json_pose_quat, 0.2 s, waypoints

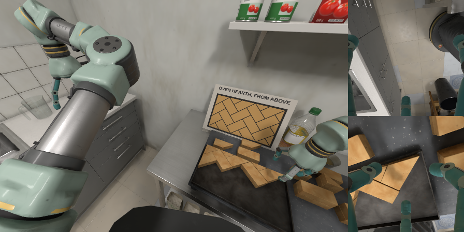R 429 -397 144, 8 4 -100, -94 -34 -9, 80, tips 0 -48 147, 41 24 146, -42 24 146. L 485 433 379, 0 0 -100, 0 -100 0, 142, tips 0 82 147, 71 -41 147, -71 -41 147. Base. Camera 111 11 628, 77 11 -63, 14 -99 0
{"right": {"position": [0.429, -0.397, 0.144], "rotation": [0.040, -0.818, 0.573, -0.023], "gripper": 0.080, "thumb": [0.000, -0.048, 0.147], "index": [0.041, 0.024, 0.146], "middle": [-0.042, 0.024, 0.146]}, "left": {"position": [0.485, 0.433, 0.379], "rotation": [0.000, -1.000, 0.000, 0.001], "gripper": 0.142, "thumb": [0.000, 0.082, 0.147], "index": [0.071, -0.041, 0.147], "middle": [-0.071, -0.041, 0.147]}, "base": [0.000, 0.000, 0.000]}

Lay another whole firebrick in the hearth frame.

{"right": {"position": [0.439, -0.444, 0.144], "rotation": [0.035, -0.760, 0.649, -0.023]}, "left": {"position": [0.485, 0.433, 0.380]}}
